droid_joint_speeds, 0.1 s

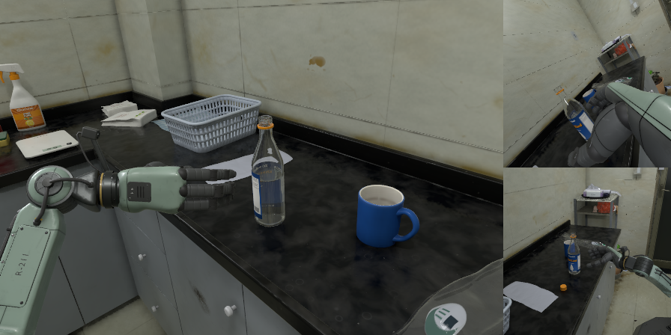R joints 8 -5 135 -65 -77 118, 488 -267 132, 79 -54 -30, -53 -84 11, 96, tips 20 -2 148, 27 113 150, 5 114 150, -16 114 145. Torso joints 417. Camera -110 -429 437, 89 11 -44, 9 -99 -6

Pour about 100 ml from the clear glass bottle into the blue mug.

[0.42, -0.18, -0.54, -0.49, 0.63, 1.43, 0.16, 0.000, 0.000, 0.000, 0.000, 0.000, 0.000, 0.000, 0.000, 0.000, 0.000, 0.000, 0.000, 0.000]
